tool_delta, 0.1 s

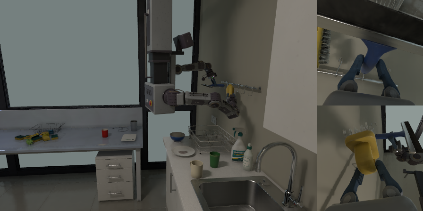R 580 227 1516, 22 -38 90, -97 1 24, 25. L 512 160 1734, 44 90 2, -8 1 100, 28. Base. Camera 1628, 0 20 98, 100 0 0

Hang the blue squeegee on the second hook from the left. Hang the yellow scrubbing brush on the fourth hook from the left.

R499494501500500500476 L489500509500500500472 B500500500
